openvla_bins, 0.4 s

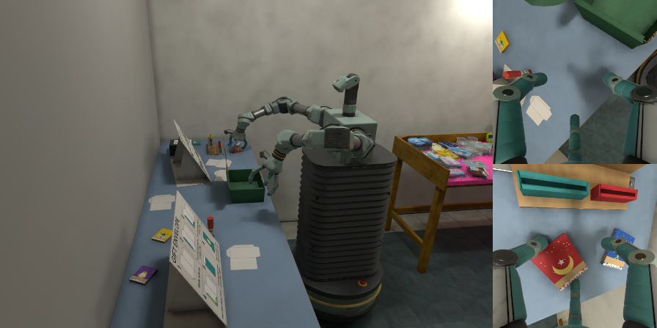R -78 -116 2470, -27 69 67, 42 -54 72, 92, tips 0 -55 146, 46 27 147, -47 28 146. L 71 100 1643, -44 85 30, 32 -16 93, 95, tips 0 56 147, 48 -28 147, -48 -28 147. Base. Camera 896, 0 -92 -40

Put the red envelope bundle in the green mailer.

127 127 129 128 128 128 114 128 133 127 117 121 126 139 122 127 128 128 128 128 128 128 172 128 128 128 128 128 128 128 128 128 128 128 128
